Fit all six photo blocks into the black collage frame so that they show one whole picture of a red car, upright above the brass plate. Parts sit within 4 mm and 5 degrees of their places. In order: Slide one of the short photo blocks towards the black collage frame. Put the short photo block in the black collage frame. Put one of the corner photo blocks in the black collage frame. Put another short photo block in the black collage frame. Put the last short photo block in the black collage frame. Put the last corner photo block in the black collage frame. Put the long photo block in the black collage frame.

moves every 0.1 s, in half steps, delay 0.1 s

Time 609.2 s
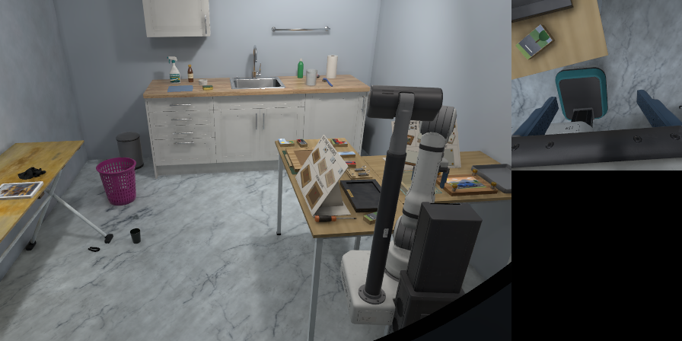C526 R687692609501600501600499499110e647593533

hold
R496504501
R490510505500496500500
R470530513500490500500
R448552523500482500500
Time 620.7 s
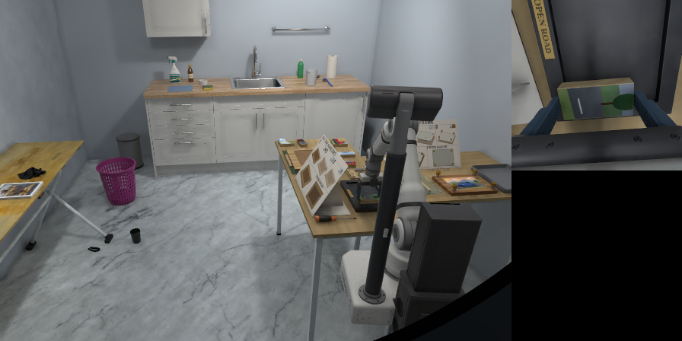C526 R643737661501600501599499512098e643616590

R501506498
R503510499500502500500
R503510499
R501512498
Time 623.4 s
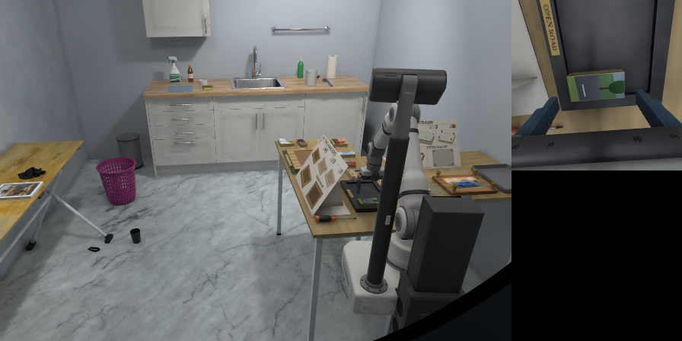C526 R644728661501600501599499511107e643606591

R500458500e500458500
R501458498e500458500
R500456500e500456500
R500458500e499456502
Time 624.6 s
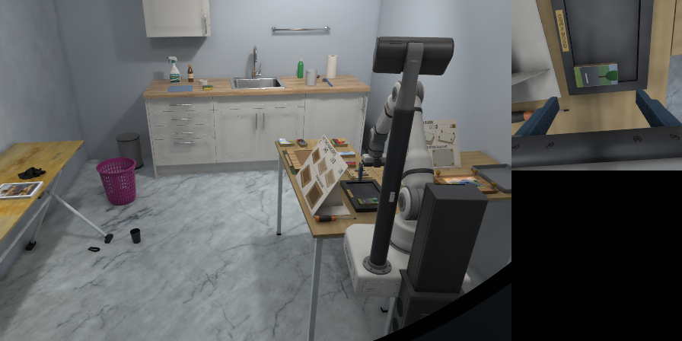C526 R644711661501600501599499511107e643587592

R501498492500498500500
R501498477
R501496448500494500500
R498496417500490500500
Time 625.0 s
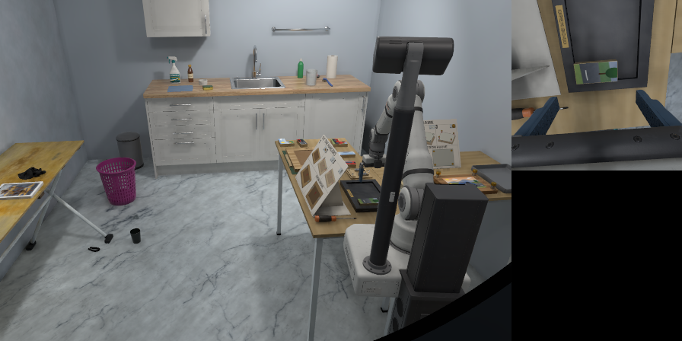C526 R644711658501600501599499512107e643587591

R489498393499486502500
R478498383499484502500
R459498381500484500500
R442496384500484500500
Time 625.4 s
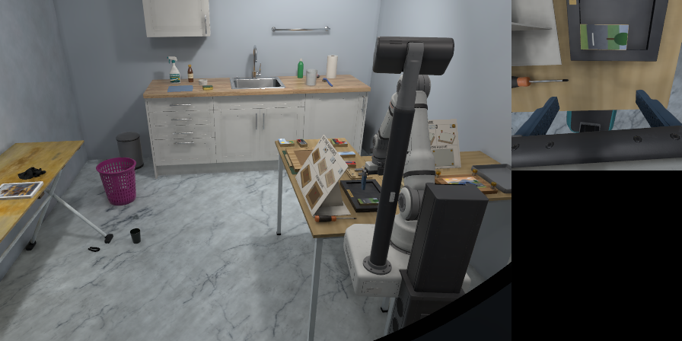C526 R641711637500600502598499522107e642578581

R428498392500484500500
R424502405498484499500
R419504420497484501500
R420502436497486501500
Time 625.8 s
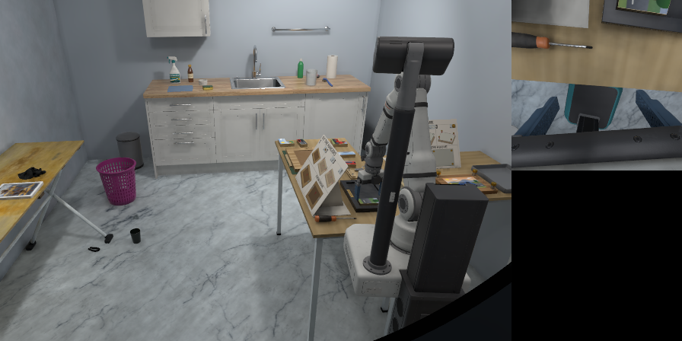C526 R627711616501600502594499533107e636572569

R440500459499490502500
R465500480
R487500496
hold
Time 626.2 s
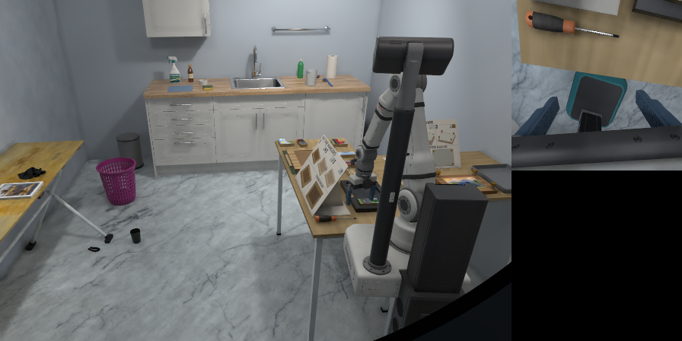C526 R616711608500600502592499538107e630570564

hold
B500500501
B500500506
B500500512
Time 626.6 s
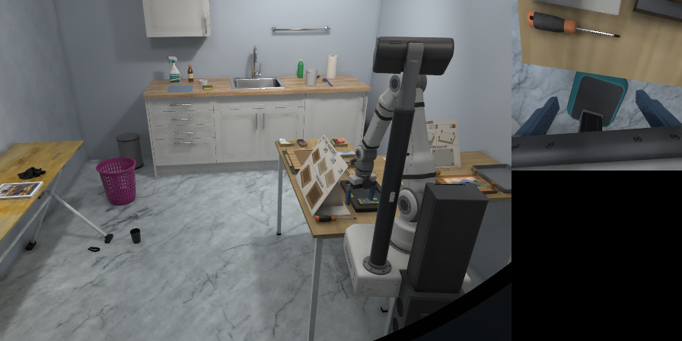C526 R616711608500600501592500538107e630570564

B500500522
R499500497 B500500531
B500501540
R498500499 B501501550
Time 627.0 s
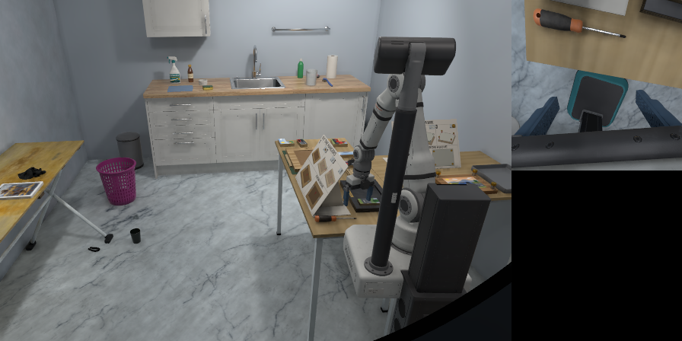C526 R611711606500600501590500543107e628570563

B501501559
B501501569
R498500499500498500500 B501502577
B502503584
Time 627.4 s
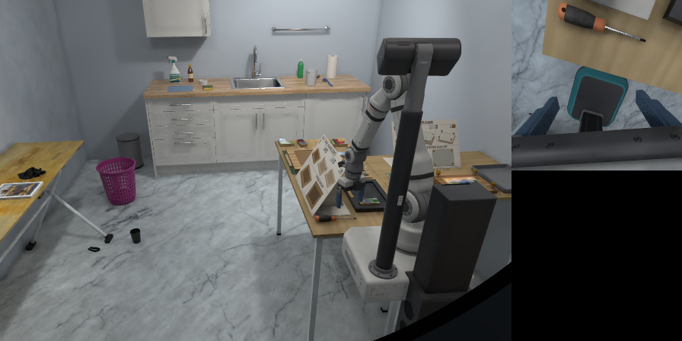C526 R602711603500600501586500552107e624570562

B501503589
B500503597
B501505601
B501508603
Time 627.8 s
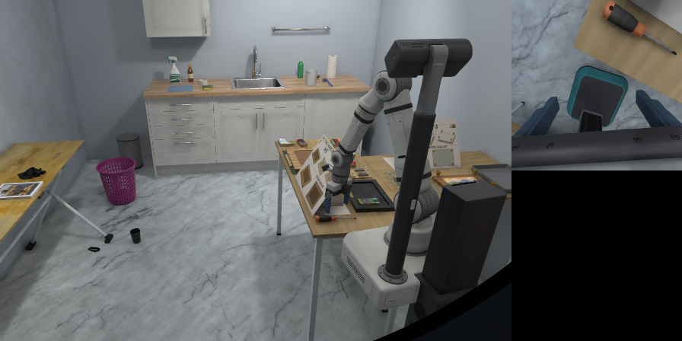C526 R587711594499600501574500567107e616570558

R495502503 B500507608
B498506614
B502511613
R494502500 B503513610
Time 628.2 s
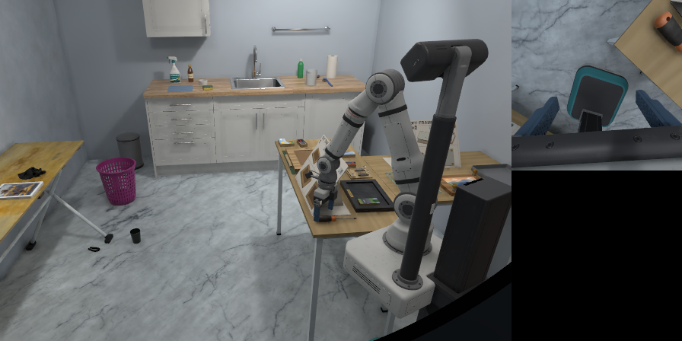C526 R567710576498600501553500585107e603570548

B500508608
B499509615
B503516607
B502514605
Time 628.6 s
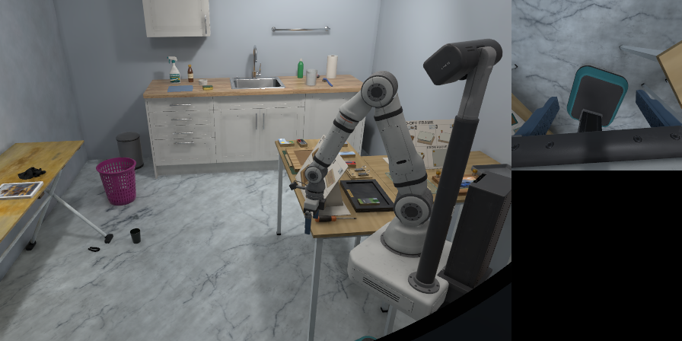C526 R555710557498600501532500595107e597570540

B501511609
B506516606
B508520593
B503512579
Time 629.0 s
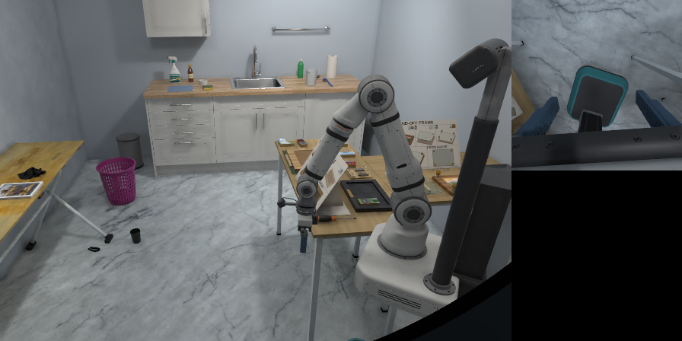C526 R543711529499600501504499600107e590570526

B502512588
B503518580
B500517576
R499500504 B499514579
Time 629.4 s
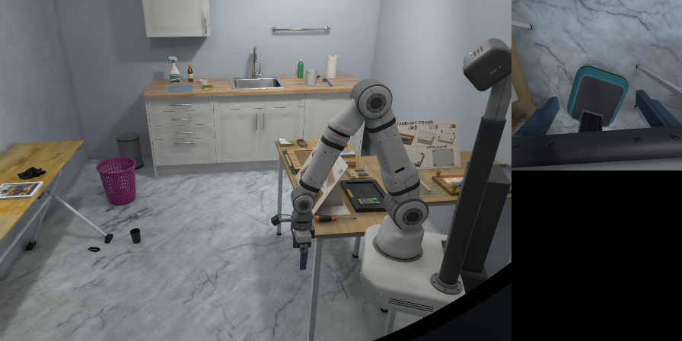C526 R540712509499600501483499599107e587570515

B502518578
B502521564
R489508494 B498517556
B497518559
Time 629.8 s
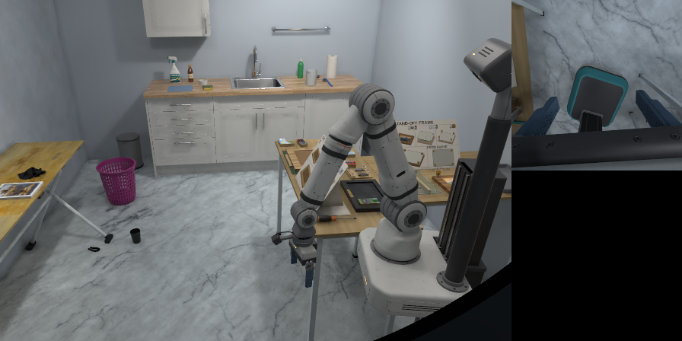C526 R541712489499600500463499593107e587570505

B498522551
B497521548
B496520547
B498522538
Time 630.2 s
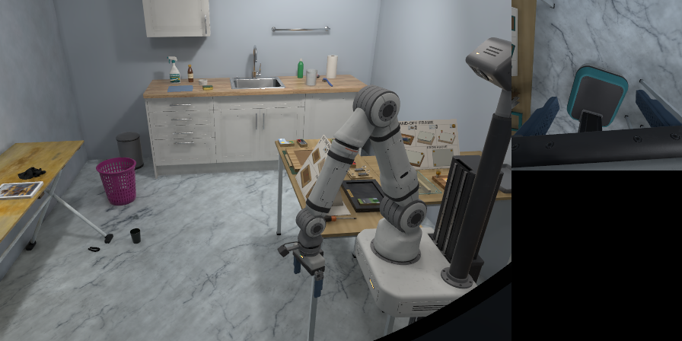C526 R546711479499600500451500587107e588570498

B498524528
B497523522
B497523516
R503498503
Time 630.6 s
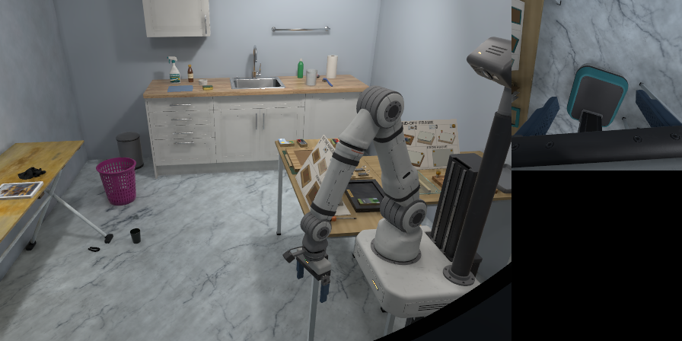C526 R548711474499600499446500584107e589570495

hold
hold
R501498503500502500500
hold
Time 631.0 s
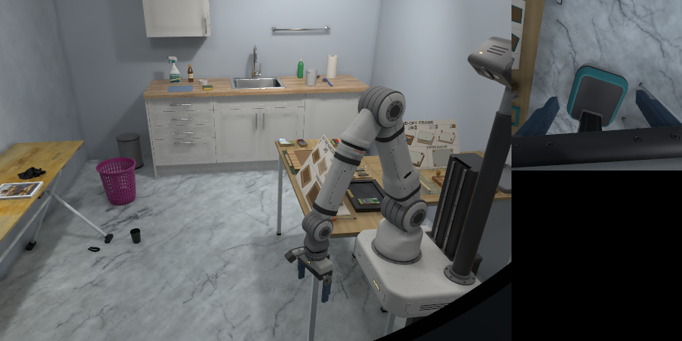C526 R549711473499600499446500584107e589570495

R498500499
hold
hold
hold
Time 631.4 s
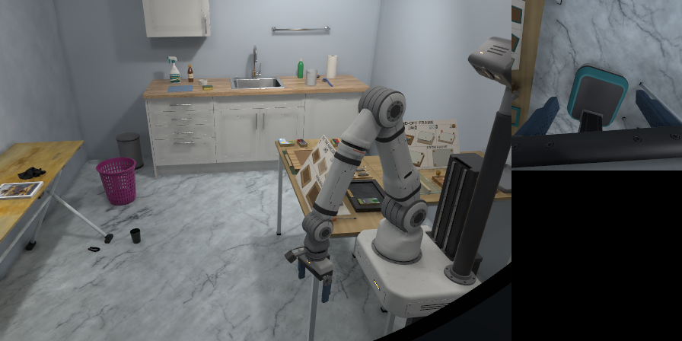C526 R549711473499600500446500584107e590570495

hold
B500500500
B504500500
B513500500
B524500499
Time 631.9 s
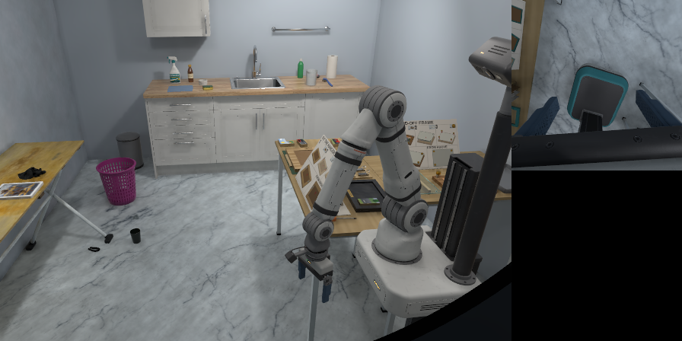C526 R548711472498600500446500584107e588570494

B534499495
B541499494
B544498494
B543498493
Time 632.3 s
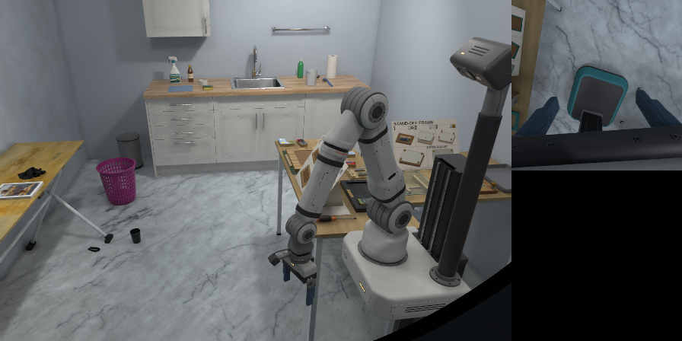C526 R534711470499600500445500584107e577570492

B538498493
B529498493
B518498494
hold
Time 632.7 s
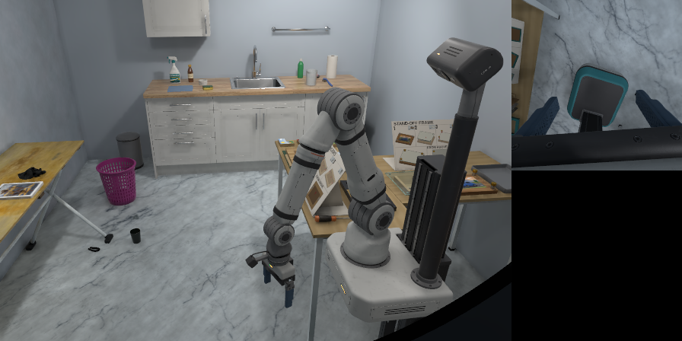C526 R520711468499600500446500584107e562570490

B504498495
B504497494
B506497491
B508498489
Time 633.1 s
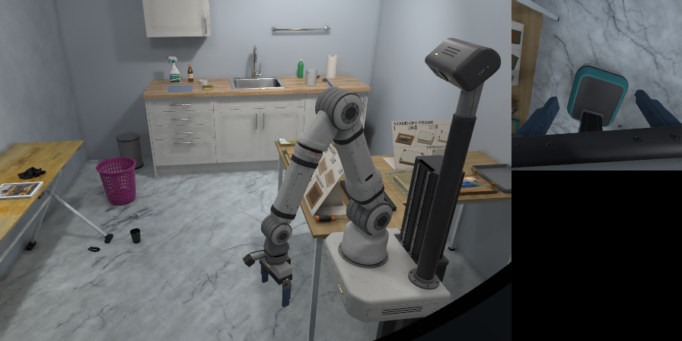C526 R518711468499600500447500585107e559570490

B510497487
B512497485
B515497482
B517497481
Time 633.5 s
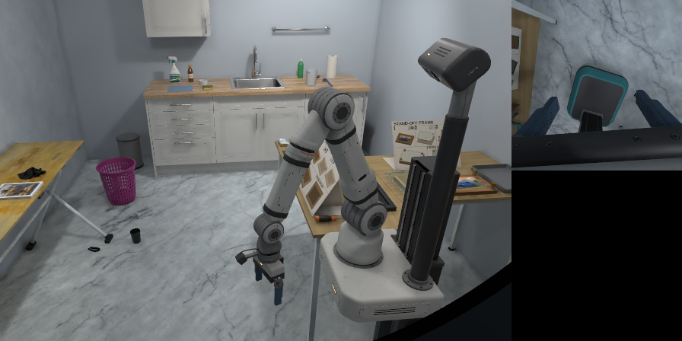C526 R512711471499600500450500586107e553570491

B519497480
B522496478
R499500502 B524496478
B526496478
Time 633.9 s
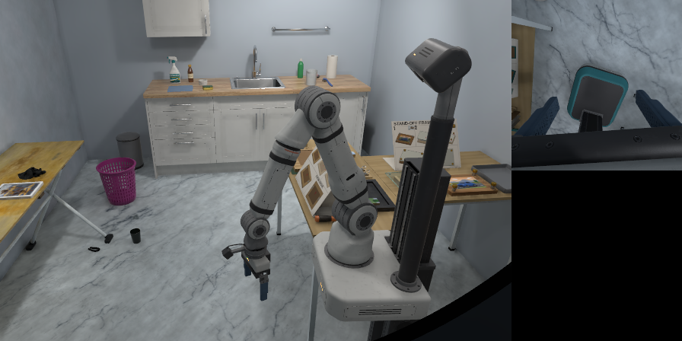C526 R500711477499600500455500589107e543570494

B528496477
B530496476
B532496475
B534496472
